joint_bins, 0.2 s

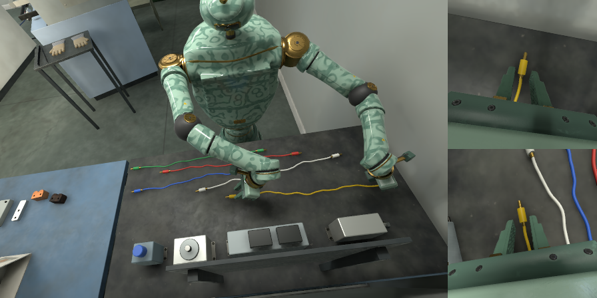R joints 99 -6 -112 60 133 -124 22, 523 -57 43, -3 -51 -86, -100 6 0, 26. L joints 67 50 -59 77 84 -126 -31, 555 491 41, 2 52 -85, 100 -6 -2, 26. Torso joints 297. Base. Camera 827 -44 809, -56 -5 -83, 9 99 -12

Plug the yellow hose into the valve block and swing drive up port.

122 135 127 133 118 135 126 60 124 127 128 119 116 144 115 61 128 128 128 128
